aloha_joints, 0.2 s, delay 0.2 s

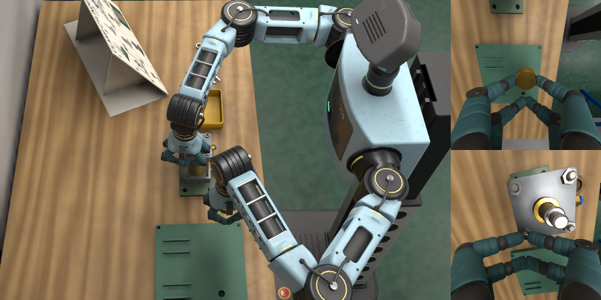R joints 93 9 -91 77 -87 90 79, 488 19 145, 0 0 -100, -98 19 0, 3, tips 19 -10 109, 19 10 109, -19 5 107, -19 -5 107. L joints 93 59 -79 121 -82 100 -117, 398 204 205, 0 0 -100, -100 0 0, 22, tips 19 19 130, 19 -19 130, -19 -5 129, -19 5 129. Torso joints 745. Base. Camera 497 816 1447, -7 -54 -84, -100 6 5
[1.625, 1.031, -1.383, 2.115, -1.423, 1.753, -2.045, 0.19, 0.019, 0.019, 0.130, 0.019, -0.019, 0.130, -0.019, -0.005, 0.129, -0.019, 0.005, 0.129, 1.621, 0.162, -1.594, 1.349, -1.522, 1.568, 1.373, 0.03, 0.019, -0.010, 0.109, 0.019, 0.010, 0.109, -0.019, 0.005, 0.107, -0.019, -0.005, 0.107, 0.745, 0.000, 0.000, 0.000]

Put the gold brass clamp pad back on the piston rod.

[1.625, 1.031, -1.383, 2.114, -1.422, 1.753, -2.046, 0.06, 0.019, -0.007, 0.119, 0.017, 0.022, 0.103, -0.019, 0.029, 0.102, -0.019, -0.029, 0.101, 1.622, 0.162, -1.597, 1.343, -1.525, 1.563, 1.550, 0.00, 0.019, 0.003, 0.098, 0.019, -0.009, 0.091, -0.019, -0.010, 0.093, -0.019, 0.009, 0.094, 0.745, 0.000, 0.000, 0.000]
